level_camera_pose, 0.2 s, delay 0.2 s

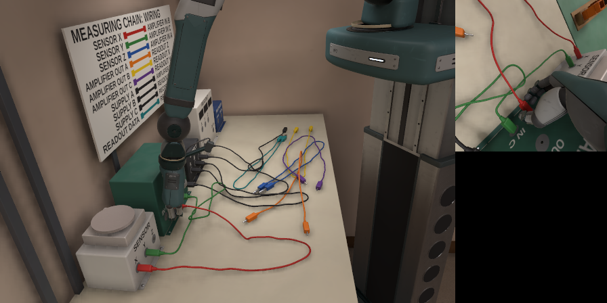R -179 515 758, -14 81 57, -14 56 -82, 24, tips 16 28 124, 24 66 125, 9 67 125. Base. Camera 567, -4 44 90, 100 9 0
R455629440486581557486556418024t500500500i500500500m500500500 B500500500

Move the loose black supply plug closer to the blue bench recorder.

R459625437484581557487555418028t500497500i500502500m498501500
